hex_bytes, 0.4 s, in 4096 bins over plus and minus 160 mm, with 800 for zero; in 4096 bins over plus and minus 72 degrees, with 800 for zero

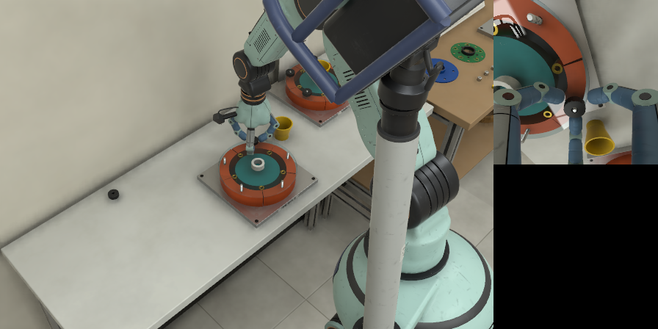R 21 1042 1079, 0 100 0, 12 0 99, 33, tips 0 -24 133, 21 13 133, -21 12 132. Base. Camera 1932, 0 72 69, 100 -1 0

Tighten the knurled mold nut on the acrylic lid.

7F58177FE8017FF53AC4F800800800800800800800800800800800800
